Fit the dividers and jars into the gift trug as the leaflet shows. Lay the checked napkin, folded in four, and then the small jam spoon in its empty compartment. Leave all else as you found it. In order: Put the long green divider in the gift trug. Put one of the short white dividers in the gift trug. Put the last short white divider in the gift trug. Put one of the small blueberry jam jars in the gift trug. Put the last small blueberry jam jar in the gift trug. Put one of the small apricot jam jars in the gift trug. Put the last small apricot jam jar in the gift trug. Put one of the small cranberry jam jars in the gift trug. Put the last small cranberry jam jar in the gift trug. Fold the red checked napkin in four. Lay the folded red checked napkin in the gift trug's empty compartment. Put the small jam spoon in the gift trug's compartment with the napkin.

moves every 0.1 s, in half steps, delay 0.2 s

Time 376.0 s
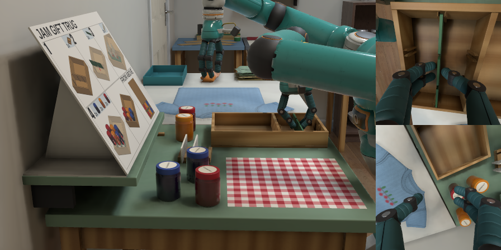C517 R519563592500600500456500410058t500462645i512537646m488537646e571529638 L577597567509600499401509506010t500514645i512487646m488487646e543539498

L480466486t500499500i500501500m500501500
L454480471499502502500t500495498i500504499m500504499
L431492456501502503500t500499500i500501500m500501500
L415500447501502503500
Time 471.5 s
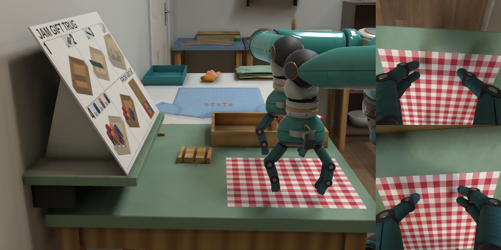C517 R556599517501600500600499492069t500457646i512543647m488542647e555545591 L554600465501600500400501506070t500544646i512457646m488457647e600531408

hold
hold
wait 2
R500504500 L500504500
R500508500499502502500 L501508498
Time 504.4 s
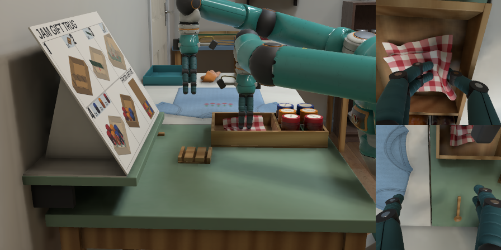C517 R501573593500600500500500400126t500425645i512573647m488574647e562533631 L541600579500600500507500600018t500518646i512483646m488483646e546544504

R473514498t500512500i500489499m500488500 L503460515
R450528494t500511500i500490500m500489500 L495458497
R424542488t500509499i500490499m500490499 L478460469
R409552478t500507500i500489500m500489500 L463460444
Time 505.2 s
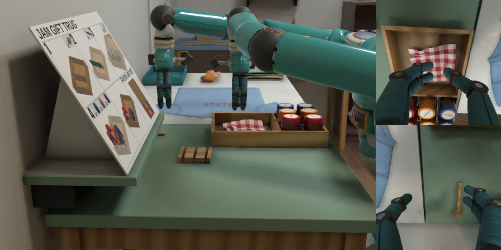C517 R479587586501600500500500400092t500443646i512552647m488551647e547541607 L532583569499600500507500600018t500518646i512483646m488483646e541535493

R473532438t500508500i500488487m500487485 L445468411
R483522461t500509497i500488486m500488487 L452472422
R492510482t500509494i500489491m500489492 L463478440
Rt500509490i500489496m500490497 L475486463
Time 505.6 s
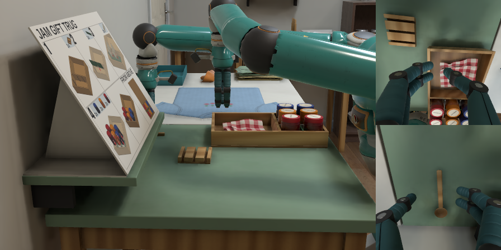C517 R471595573500600500500500400070t500451646i512538640m488537639e543544592 L521577551501600501507499600018t500518646i512483646m488483646e538533480

Rt500512487i500491499 L488494484
Rt500511490m500495500
Rt500508494i500495500m500496500
Rt500506498
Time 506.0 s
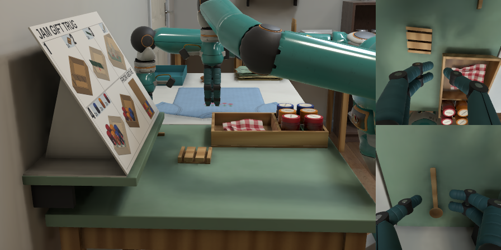C517 R470596571499600500500500400042t500464635i512524631m488523631e542545590 L515573542501600500507500600018t500518646i512483646m488483646e537532472

Rt500505500
Rt500506500 L500500500
R498508503i500499499
R494522510501502498500t500504499i500497499m500498499
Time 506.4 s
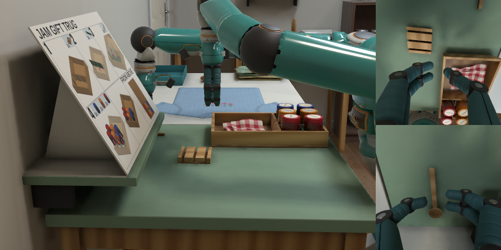C517 R470596571499600500500500400029t500474629i512520631m488519630e542545589 L515573542501600500506500600018t500518646i512483646m488483646e537532472

R495532513t500500499i500499500m500499500
R494532510t500502499i500498499m500498499
R496530507500502500500t500500501i500501500m500501500
R499528502t500502501
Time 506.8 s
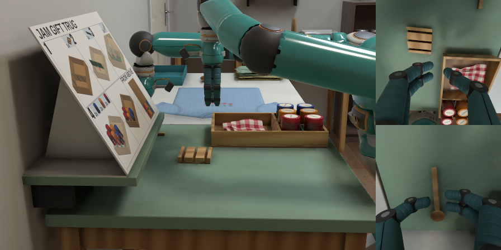C517 R469601573500600500499500400023t500478629i512518630m488518630e542548587 L515573542501600500506500600018t500518646i512483646m488483646e537532472

R499520502m500501501
Rt500501500
R500500500
hold
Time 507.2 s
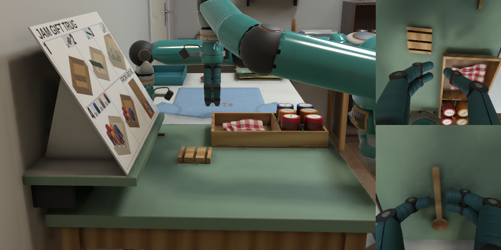C517 R469606573501600500498500400022t500480629i512519630m488519630e542550587 L515573542501600500506500600018t500518646i512483646m488483646e537532472

hold
R500502500
R500506500499498502500
R500508500
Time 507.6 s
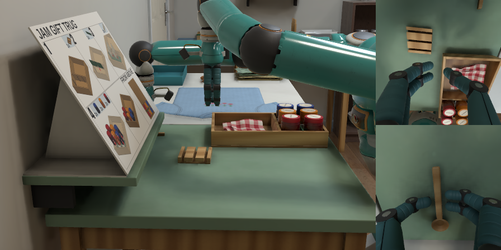C517 R469606573500600500498500400022t500480629i512519630m488519631e542550587 L515573542501600500506500600018t500518646i512483646m488483646e537532472

R500508500
R501506498
hold
R500500500
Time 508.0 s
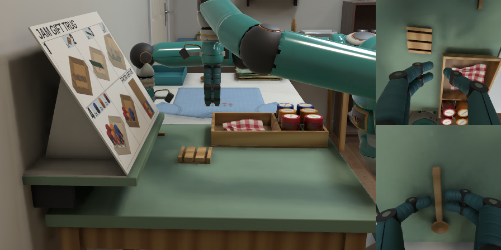C517 R469608573500600500499500400022t500480629i512519630m488519631e542551589 L515573542501600500506500600018t500518646i512483646m488483646e537532473

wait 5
Rm500501500
hold
R500502500t500505500i500496500m500495500
Rm500495500
Ri500496500m500495500
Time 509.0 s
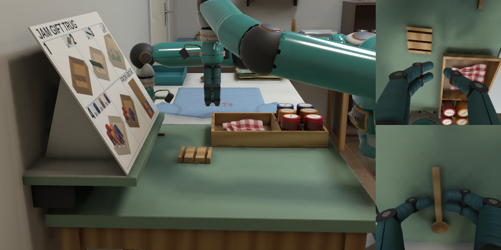C517 R469608573500600500499500400022t500480629i512519630m488519630e542551589 L515573542501600500506500600018t500518646i512483646m488483646e537532472

Rt500503500i500496500m500495500
R500502500t500503500i500496500m500495500
Rt500503500i500496500m500495500
R500504500t500499500i500501500m500500501
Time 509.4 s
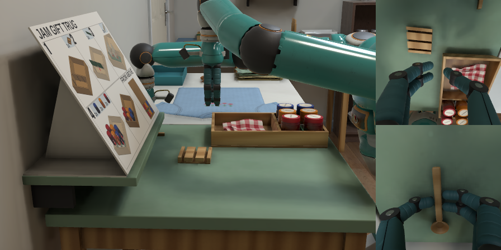C517 R469608573500600500499500400012t500485629i512514630m488513630e542551589 L515573542501600500506500600018t500518646i512483646m488483646e537532472

Rt500501498i500499499m500499499
Rt500502498m500498499
R500502500m500499499
Ri500498499m500498499
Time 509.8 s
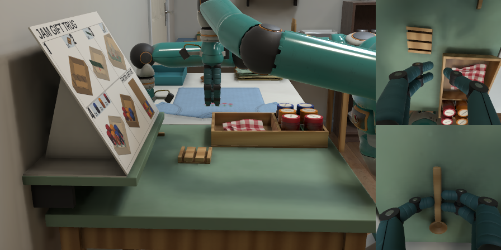C517 R469608573500600500499500400009t500486629i512513630m488511630e542551589 L515573542501600500506500600018t500518646i512483646m488483646e537532472

Ri500498500
hold
Rm500498500
R499502502
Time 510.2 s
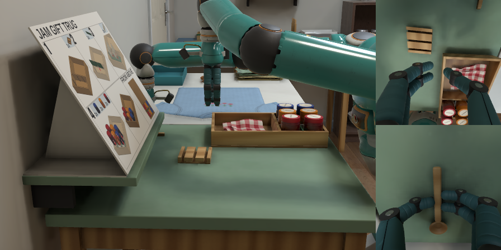C517 R469608573500600500499500400009t500486629i512512630m488511630e542551589 L515573542501600500506500600018t500518646i512483646m488483646e537532472

hold
hold
hold
R500494500
R500486500
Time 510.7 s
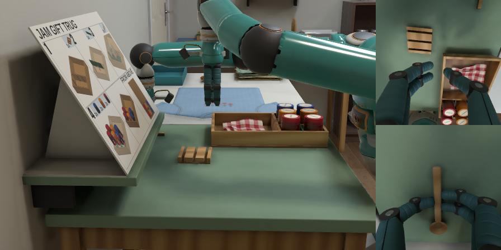C517 R469608573500600500499500400009t500486629i512512630m488511630e542551588 L515573542501600500506500600018t500518646i512483646m488483646e537532472

R500480500
R502478504
R513474510
R529470519
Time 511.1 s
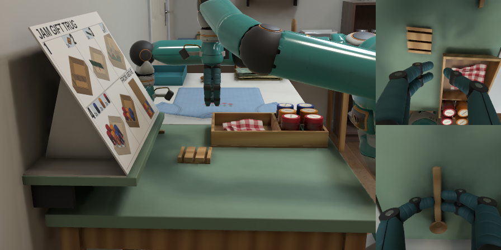C517 R469605573500600500499500400009t500486629i512512630m488511631e542550589 L515573542501600500506500600018t500518646i512483646m488483646e537532473

R547470531498502499500
R563470539
R580464534
R594454517e544478592
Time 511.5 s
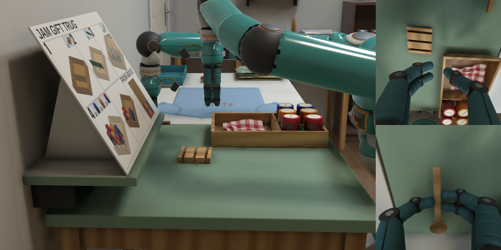C517 R477598578500600500498500400009t500486629i512512630m488511631e547547608 L515573542501600500506500600018t500518646i512483646m488483646e537532472

R602450499e544470576
R604456484
R609470475
R613482472
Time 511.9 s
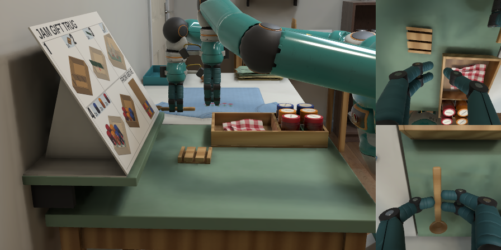C517 R497589580499600500498500400009t500486629i512512630m488511631e557542626 L515573542501600500506500600018t500518646i512483646m488483646e537532472

R613496472
R613504472t500503500i500497499m500497499e529492533
R605516473e528494528
R597528475e520500521
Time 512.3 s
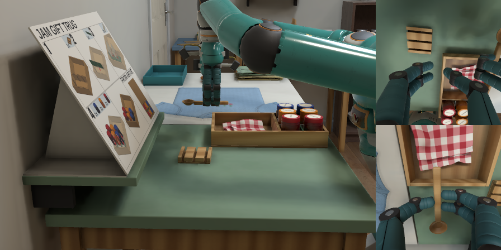C517 R519586575499600500498500400009t500486629i512512630m488511631e563541633 L515573542501600500506500600018t500518646i512483646m488483646e537532472

R576532479
R555526485
R531516490
R512508495
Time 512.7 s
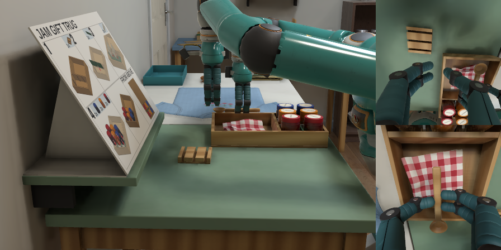C517 R539591570499600501498501400008t500486630i512512630m488511631e567541638 L515573542501600500506500600018t500518646i512483646m488483646e537532472

hold
hold
hold
R500502500
